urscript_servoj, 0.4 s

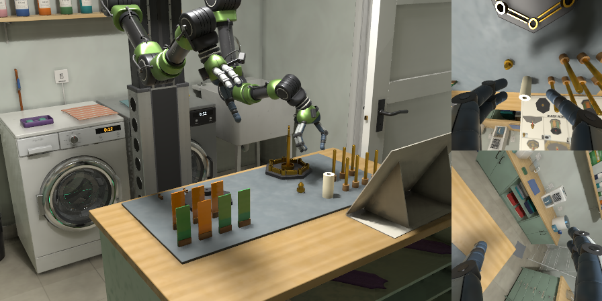R joints 2 51 74 15 -107 23, 844 -225 1294, 80 -4 -59, 53 -42 74, 126, tips 0 -75 146, 12 74 147, -12 74 147. L joints 3 4 102 -31 -76 -95, 591 279 1008, 40 -14 -90, 19 98 -7, 62, tips 0 40 145, 12 -39 147, -12 -39 146. Torso joints 787. Base. Camera 1844 -884 1573, -80 50 -32, 54 84 -2
servoj([0.0396, 0.8822, 1.2855, 0.2627, -1.8736, 0.4019]) # right
rq_move(0) # right
set_thumb([0.000, -0.075, 0.146]) # right
set_index([0.012, 0.074, 0.147]) # right
set_middle([-0.012, 0.074, 0.147]) # right
servoj([0.0516, 0.0723, 1.7793, -0.5376, -1.3302, -1.6505]) # left
rq_move(129) # left
set_thumb([0.000, 0.040, 0.145]) # left
set_index([0.012, -0.039, 0.147]) # left
set_middle([-0.012, -0.039, 0.146]) # left
set_torso([0.787])
set_base([0.000, 0.000, 0.0000])

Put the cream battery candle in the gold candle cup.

servoj([0.0395, 0.8826, 1.2840, 0.2617, -1.8731, 0.4012]) # right
servoj([0.0712, 0.1138, 1.5181, -0.5449, -0.8242, -1.5307]) # left
set_base([0.000, 0.000, -0.0002])
